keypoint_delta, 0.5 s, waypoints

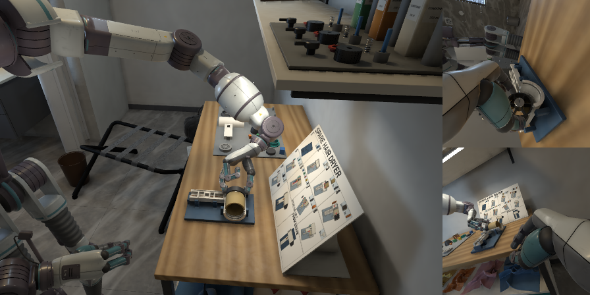R -273 662 481, 40 50 77, 92 -25 -32, 6, tips 22 45 153, 30 71 155, 6 71 154. L 62 655 719, -6 66 -75, 100 0 -8, 38, tips 18 -18 153, 21 -97 154, 9 -56 78. Base. Camera 728, 1 56 83, 100 -2 0

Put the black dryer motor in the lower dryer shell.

R501499500496502501504500499t500501499i500500500m500500500 L501493500485500502515500500t505485499i502515498m500500500 B500500500
